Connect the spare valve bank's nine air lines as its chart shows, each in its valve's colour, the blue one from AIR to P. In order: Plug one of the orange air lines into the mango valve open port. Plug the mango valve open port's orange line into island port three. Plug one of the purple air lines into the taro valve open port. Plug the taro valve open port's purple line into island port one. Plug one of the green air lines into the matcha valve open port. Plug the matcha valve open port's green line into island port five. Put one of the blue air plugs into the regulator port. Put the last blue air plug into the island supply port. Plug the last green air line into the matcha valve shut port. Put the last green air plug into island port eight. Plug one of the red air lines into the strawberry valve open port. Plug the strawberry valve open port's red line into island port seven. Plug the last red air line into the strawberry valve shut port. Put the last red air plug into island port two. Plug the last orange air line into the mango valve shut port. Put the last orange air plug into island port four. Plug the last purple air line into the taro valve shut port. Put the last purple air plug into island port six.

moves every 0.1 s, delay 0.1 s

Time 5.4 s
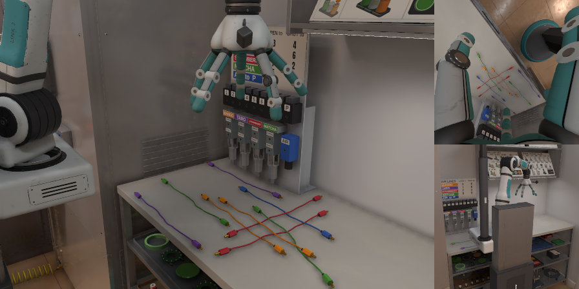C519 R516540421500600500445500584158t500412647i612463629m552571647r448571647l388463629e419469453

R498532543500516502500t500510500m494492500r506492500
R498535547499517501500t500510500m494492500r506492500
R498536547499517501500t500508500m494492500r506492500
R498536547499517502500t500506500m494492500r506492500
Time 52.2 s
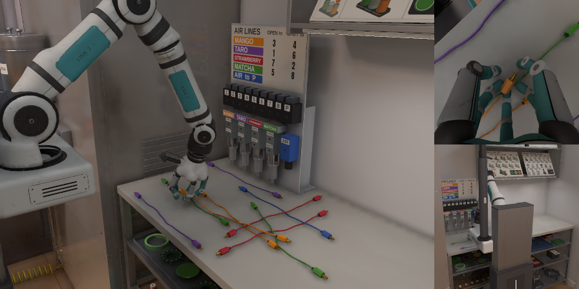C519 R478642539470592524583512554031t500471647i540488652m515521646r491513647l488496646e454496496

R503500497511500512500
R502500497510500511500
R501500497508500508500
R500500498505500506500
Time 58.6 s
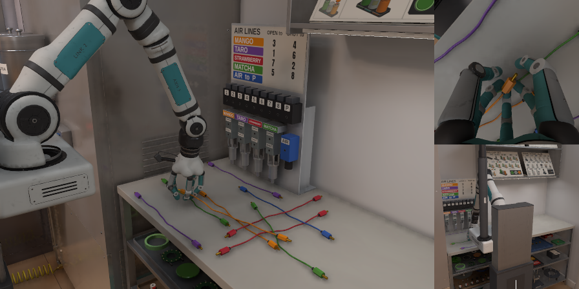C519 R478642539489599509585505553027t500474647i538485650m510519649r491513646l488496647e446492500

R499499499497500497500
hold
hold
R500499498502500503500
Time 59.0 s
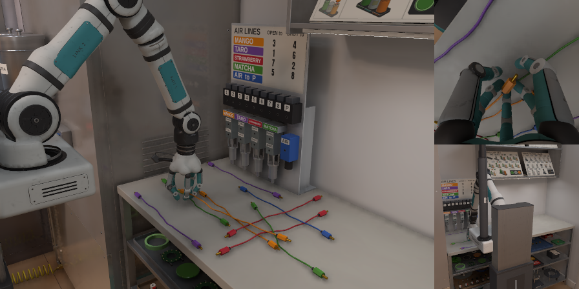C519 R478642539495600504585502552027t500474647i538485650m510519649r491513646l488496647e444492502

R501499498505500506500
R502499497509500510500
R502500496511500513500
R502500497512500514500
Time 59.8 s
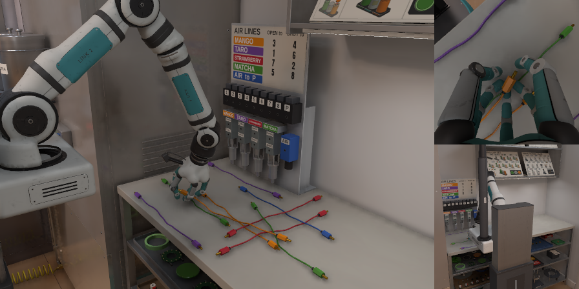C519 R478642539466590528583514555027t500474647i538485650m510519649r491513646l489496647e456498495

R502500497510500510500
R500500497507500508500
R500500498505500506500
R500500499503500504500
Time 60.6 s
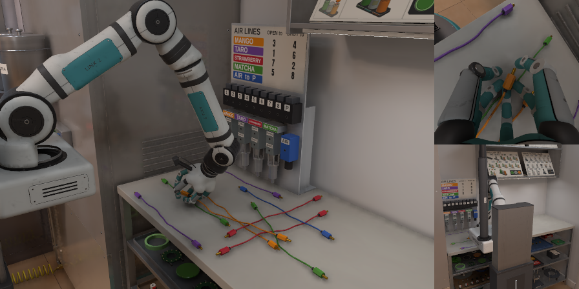C519 R479642538450575542579521558027t500474647i538485650m510519649r491513646l488496647e465506491

Ri493505502
Ri493505501m496491498
Rt500503500i491504500m496493498
Ri488504498m494492497
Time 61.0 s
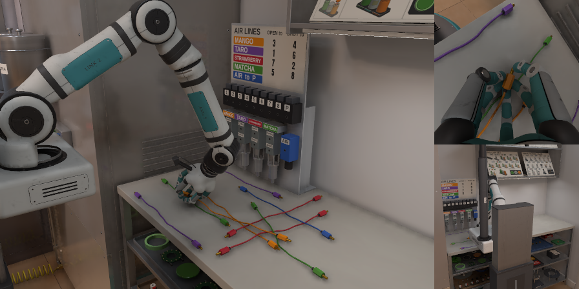C519 R479642538450576542579521557015t500485646i531490652m508512648r491513646l488496647e465506491

Rt500503500i488504497m494491496
Rt500504500i487504497m493489495l501500499
Rt500506499i487504496m493487493l502501498
Rt500508497m494485491l504502497
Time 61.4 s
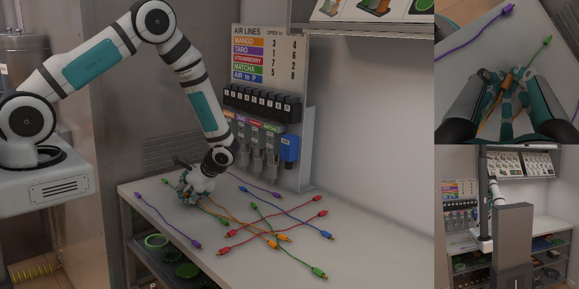C519 R479642538450576542579521557013t500484648i523493651m505509648r491513646l487495648e465506491

Rt500509495m497485492l506503497
hold
hold
hold
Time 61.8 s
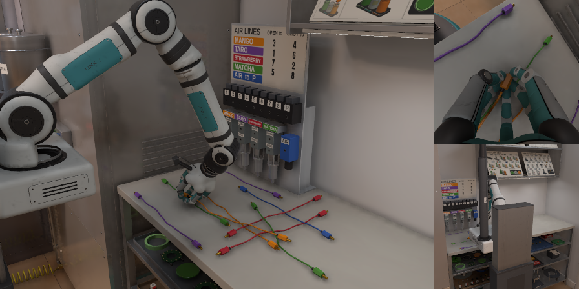C519 R479642538450576542579521557012t500485648i522494651m504509648r490513646l487495647e465506491

Rt500513497i484504493m500494496r505493499l511504496
Rt500513498m502494497
Rt500513498m503491496r506492498l510503496
Rt500518492i483502493m501487494r508490495l509501496
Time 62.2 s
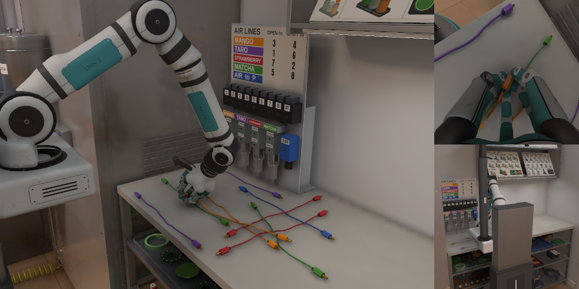C519 R479642538450576542579521557010t500488649i522495651m506512649r492511648l488497648e465506491

Rt500521488r508489494
Rt500520486l508500496
Rt500514489m499487494
hold
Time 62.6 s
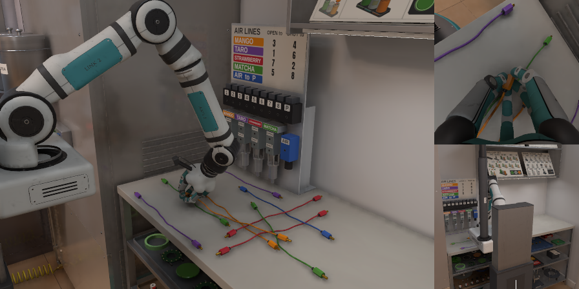C519 R479642538450576542579521557009t500490649i522495651m508513649r494511648l489498648e465506491

Rt500503497
Rt500506496
Rt500509494i483504492
Rt500514493i483505492m499490495r506492495
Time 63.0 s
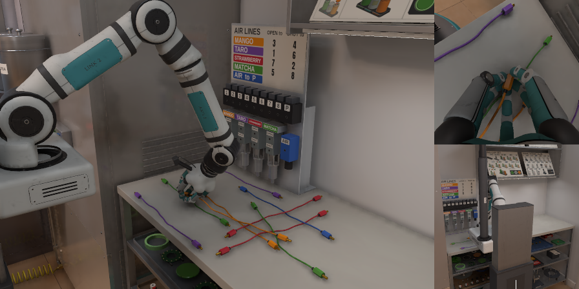C519 R479642538450576542579521557009t500487648i522494651m508511648r494509648l490496647e465506491

Rt500504495i504498500m505507500r496506500l492498501
Rt500489498i508497500r495507500
Rt500489498i507496500m505507500r494506500l492497500
Rt500488498i508496499m505507499r494506500l492497500
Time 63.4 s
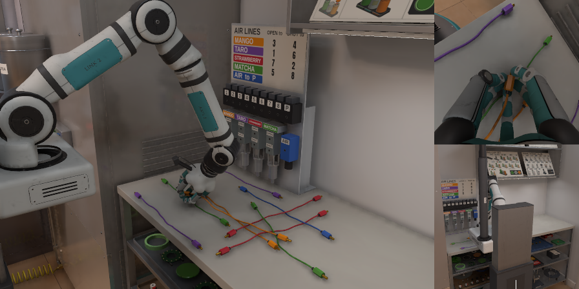C519 R479642538450576542579521557016t500487645i525493651m512515648r492513647l486496647e465506491

Rt500484500i509497500m505507499r495506500l492498500
Rt500481502i511497500m506509500r495507499l492498499
Rt500486503i508498501m507509502r495508500l492498499
Rt500494502i506498499m505507501r494508500l492497499
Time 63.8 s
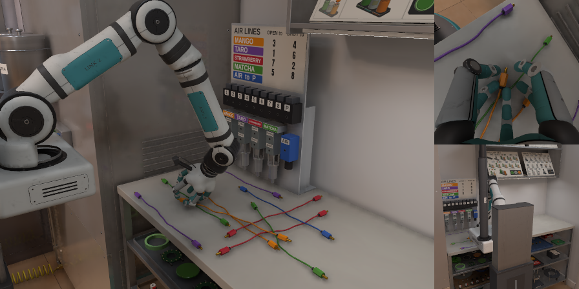C519 R479642538450576542579521557043t500466645i535489651m517523647r486520647l477493647e465506491

Rt500499500i505498498m503504499r494508500l490497500
Rt500501500i505498498m501502499r493508500l489496500
Ri503499497m501502499r492509501l488496501
Rt500501500i501500497r492509501
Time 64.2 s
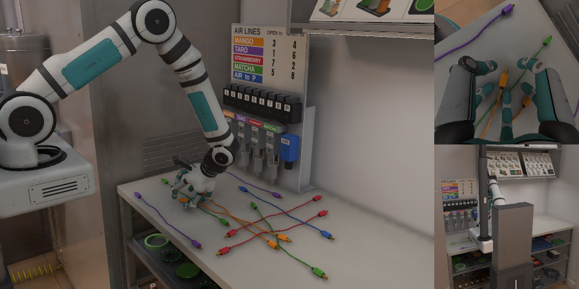C519 R479642538450576542579521558057t500460647i542486649m522530647r481527646l466489646e465506491

Rl491497501
Rr494507501l487496500
R500499499l486497500
R500491499l484497501
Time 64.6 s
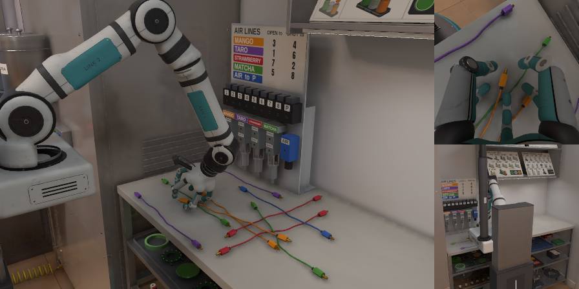C519 R479642539450576542579520557061t500461647i543486647m523531647r479531645l459485646e465506491

R499482498l484499501
R499476498l495501501
R499476499l507502500
R499485499l511502500
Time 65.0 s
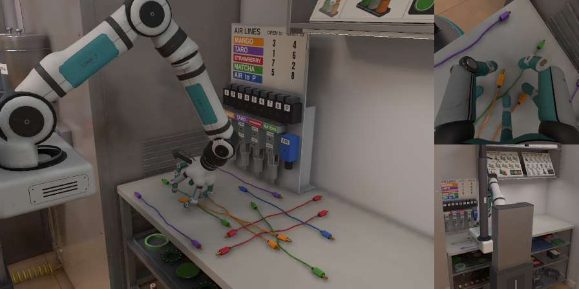C519 R479634538450576542579520557065t500461647i543486647m523531647r474536647l445485647e461499489

Rl510501500
hold
hold
R499498500497497497500t500497498i528491502m502503498r501498498l473491502
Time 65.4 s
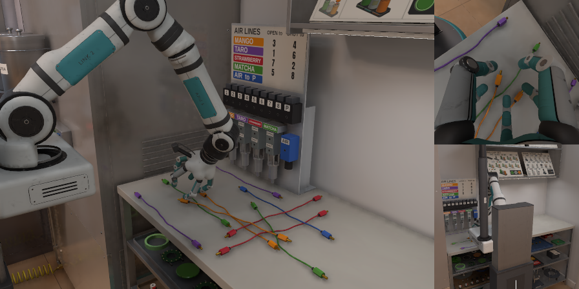C519 R479632538450576542579521557065t500461647i543486647m523531647r474536647l456486647e460499488

R499498501494494493500t500500494i570477483m500500494r503495494l431477482
R499499501490490488500t500504490m498497490r505493490
R498499502487488484500t500508488m495494488r506492488
R498499502487487482500t500510492m494492492r506492492l487496490
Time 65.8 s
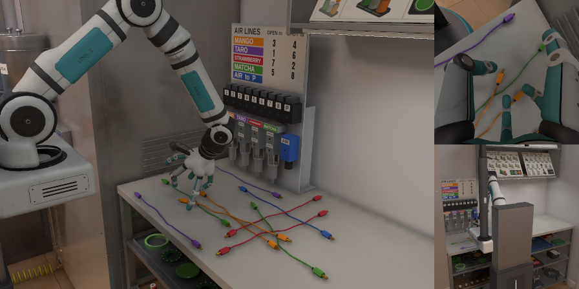C519 R479632538455584531576518563060t500462641i601467639m522530641r478530641l400467639e456496491

R498499502489486482500t500509496m494492496r506492496
R498499502491485481500m494492499r506492499
R498499502492484481500m497495500r503496500
R498500501494485483500t500503500m498497500r502497500
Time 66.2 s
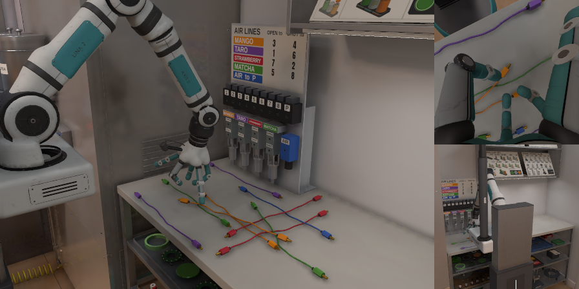C519 R479632539476597508565510575036t500473633i612464630m515521633r485521633l387463629e446490496

R499500501497488486500t500500501m499499499r500499500
R499500500499490490500t500502498i499500501m497495497r503495498l503501503
R499499499500493493500t500502500i500500499m500499500r501499500l500500501
R499499498500497496500t500503499m499499499r501499499
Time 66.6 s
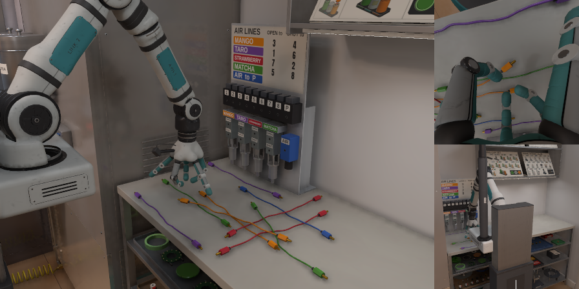C519 R479633540496600500551502586030t500475633i612464630m513517632r487517632l387463629e439487499

Rt500506497i498501502m497497498r503497497l502501502
Rt500501500i502499498m501501500r499501500l499500499
Rm501502501
R499501499t500498502r498503502
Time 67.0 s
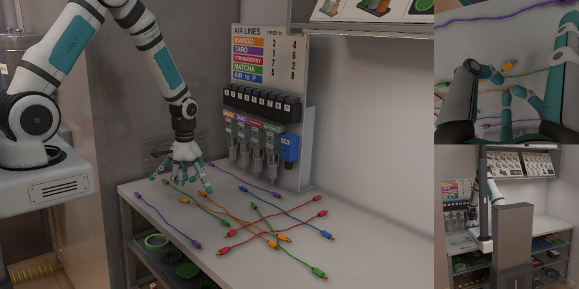C519 R479633540500600500548500588022t500480631i609465633m511515631r489515631l389464631e438486499

R495510501500499500500i504499497
R490520504
R487525505i502500498
R488524504
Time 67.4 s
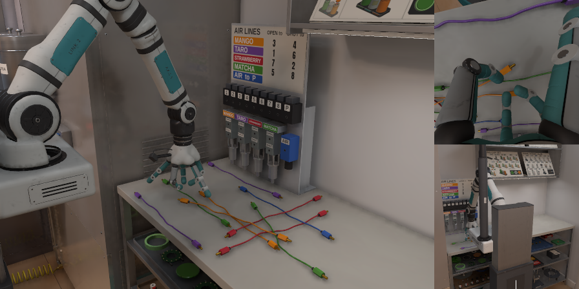C519 R477637541500600499547501588028t500478632i612464630m512518632r487518632l389464631e439489502

R492519502
R497514499501499500500
R500513498
R501512498
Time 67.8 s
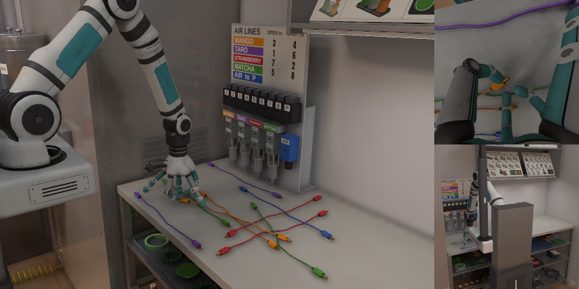C519 R473646542500600500547500588028t500478633i613464629m512518632r487518632l389464631e441494507

R504507497
R508501495
R509499493
R509499493
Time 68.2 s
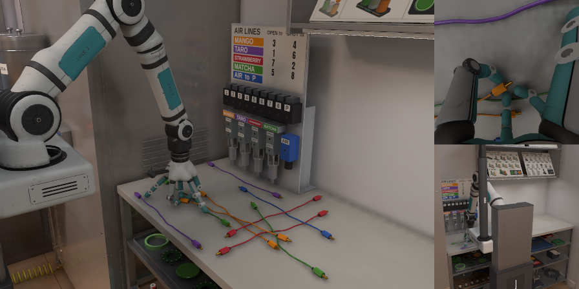C519 R475650542500600500547500588028t500478633i613464629m512518632r487518632l389464631e444496508

hold
R502500498
hold
hold
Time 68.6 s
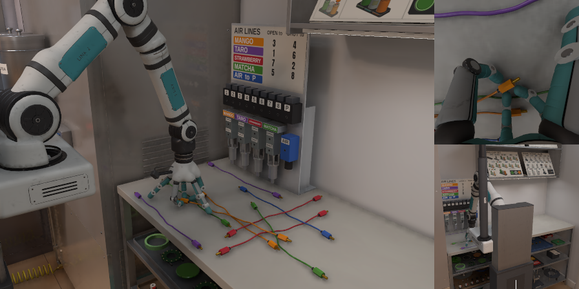C519 R478650540500600500547500588028t500478633i613464629m512518632r487518632l389464631e445497507

hold
Rt500503500m499498500r502497500
Rt500505500m498496500r503496500
Rt500505500
Rt500505500m497496500r503496500
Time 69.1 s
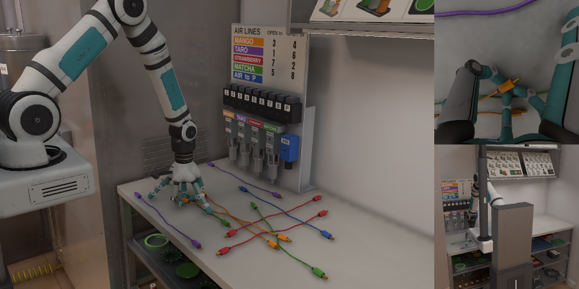C519 R478650540500600500547500588022t500482633i613464629m511515632r489515633l389464631e445497507

Rt500505500m497496500r503496500
Rt500501500r501498500
Rt500504497i499500501m498497498r502496497l499500499
Rt500513490i495501504m493491491r507490491l501500501
Rt500519484i494502505m490486486r511485486l504501504
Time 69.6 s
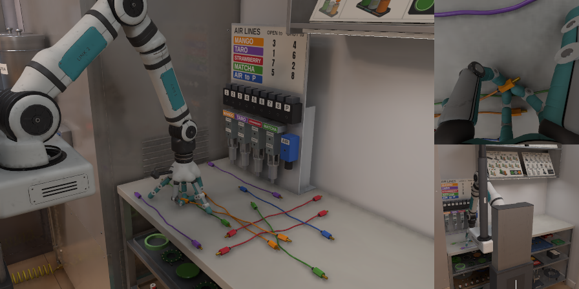C519 R478650540500600500547500588015t500485633i613464629m509513633r491513633l389464631e445497507

Rt500519483i494502505m490485486r510485486l507502505
R500498499t500517486i494502505m492486488r509485487l507502506
R499494499t500517485i494502505m492485487l506502505
R496491501500502500500t500518485i494502504r509484486l506502505
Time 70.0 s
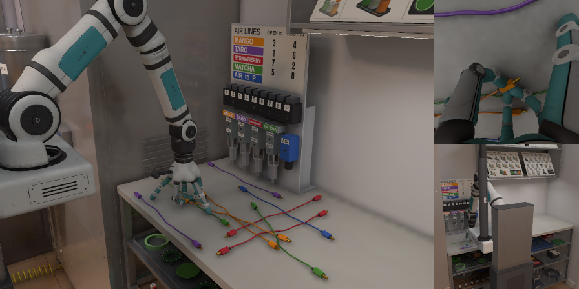C519 R478649540500600500547500588011t500488631i605466636m506512631r494512632l393465634e445496506

R490491504500506500500t500518484i494502504m491484486r509484485l505502504
R485491506500509500500i493502504l504501503
R484491506500509500500i493502504
R484491506500509500500i493502504
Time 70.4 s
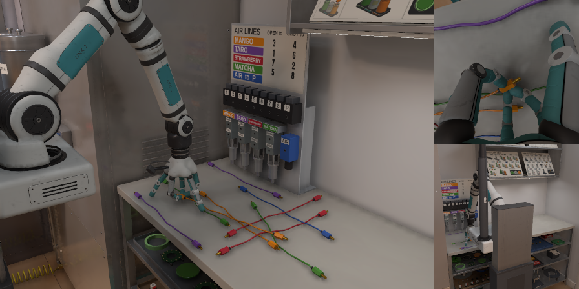C519 R474646542500600500554500584011t500488631i598468640m506513632r494512632l399467639e442494507

R484491506501509500500i493502503
R488493504500507500500
R495496502
hold
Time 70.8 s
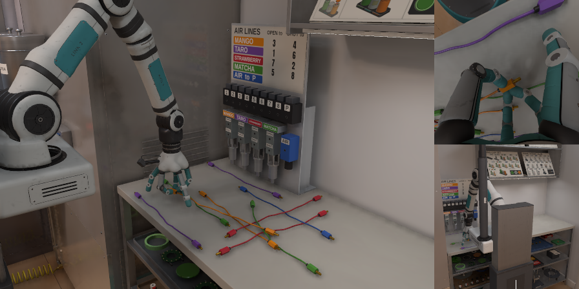C519 R468643545500600500564500577011t500488631i590471644m506513632r494512632l400467640e437491507

R500499499501500501500
hold
R499499498500500500500
hold
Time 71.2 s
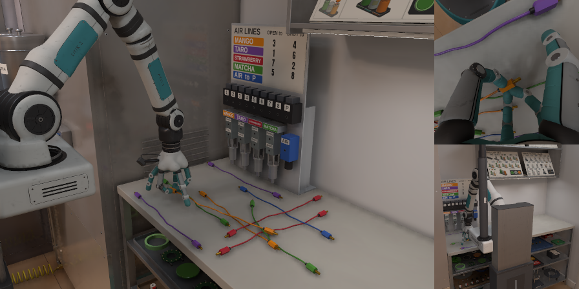C519 R467643545500600500564500577011t500488631i589471645m506513632r494512632l400467640e437491507

hold
Ri493502502l502501501
Ri481506506l501501501
R500499499i481506506l518506510
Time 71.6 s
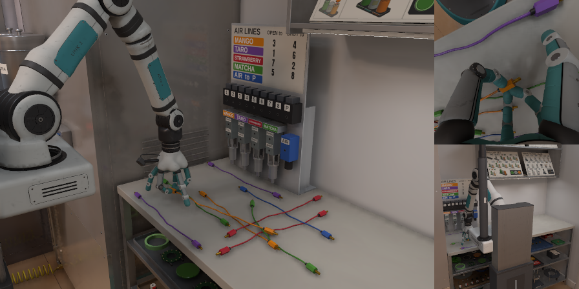C519 R467643545500600500564500577011t500488631i587472645m506513632r494512632l401467641e437491507

Ri481506504l518506509
Ri483506502l518506509
Ri486505501l519506507
Ri489504500l520506505
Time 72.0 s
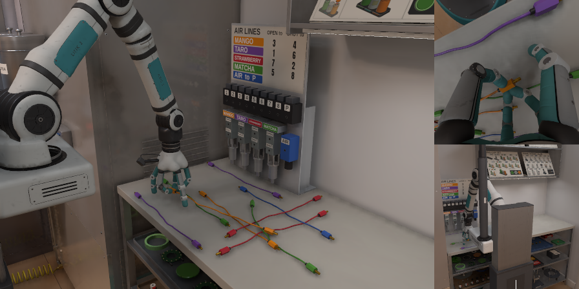C519 R467643545500600500564500577011t500488631i564479651m506513632r494512632l418473650e437491507

Ri491503499l520506505
Ri493502498l520507503
Ri494502498r509483484l520507501
hold
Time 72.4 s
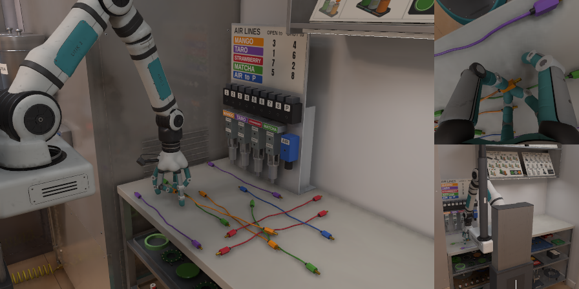C519 R467643545500600500564500577010t500491629i551484650m506514633r494513633l441481656e437491507

hold
Ri495502497r501497496l498499499
Rr495506499l513504498
Rr494506500l520506497
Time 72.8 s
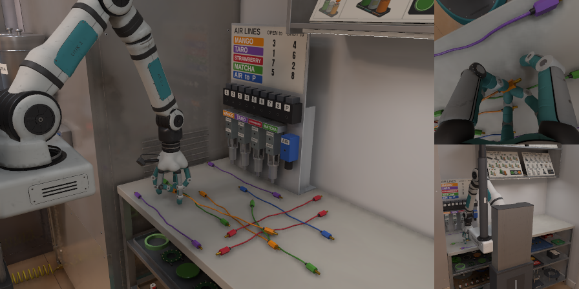C519 R467643545500600500564500577009t500492628i546485648m506513633r494514633l455485656e437491507

Rr488511508l519506496
Rt500512489r494505506l519506495
Rt500511489r498502505l516505494
Rm494481485r501500503l513504495
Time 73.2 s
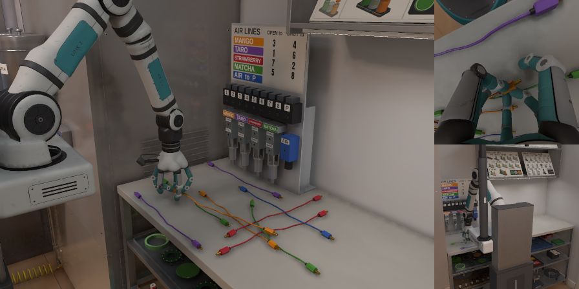C519 R467643545500600500564500577018t500494627i543486646m504515633r483523639l476492652e437491507

Rr501500502
hold
hold
Rr504493501l503502497
Rl505503496
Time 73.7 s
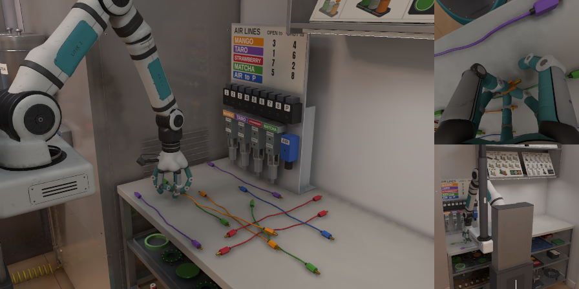C519 R467643545500600500564500577017t500494627i543486646m504515633r485522642l487495648e437491507

Rr504493501l506503495
Rr505493501l507504495
Rr505493500l509504495
Rr505493500l510504495
